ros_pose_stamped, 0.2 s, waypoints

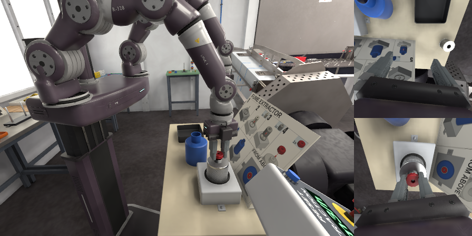R 491 -55 1002, 0 -1 -100, 85 53 0, 29. L 466 269 1095, 0 0 -100, -20 98 0, 94. Base. Camera 523 -534 1348, -31 86 -41, 95 32 -4
right_pose: {position: {x: 0.4909, y: -0.0548, z: 1.0020}, orientation: {x: 0.485, y: 0.874, z: -0.003, w: 0.002}}
right_gripper: {position: 0.0286}
left_pose: {position: {x: 0.4658, y: 0.2690, z: 1.0946}, orientation: {x: 0.098, y: -0.995, z: 0.001, w: 0.001}}
left_gripper: {position: 0.0940}
base: {forward: 0.0000, left: 0.0000, turn_left: 0.000}

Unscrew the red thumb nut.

right_pose: {position: {x: 0.4902, y: -0.0546, z: 1.0018}, orientation: {x: 0.272, y: 0.962, z: -0.003, w: -0.002}}
right_gripper: {position: 0.0000}
left_pose: {position: {x: 0.4649, y: 0.2692, z: 1.0946}, orientation: {x: 0.091, y: -0.996, z: 0.004, w: 0.001}}
base: {forward: 0.0002, left: -0.0001, turn_left: 0.000}
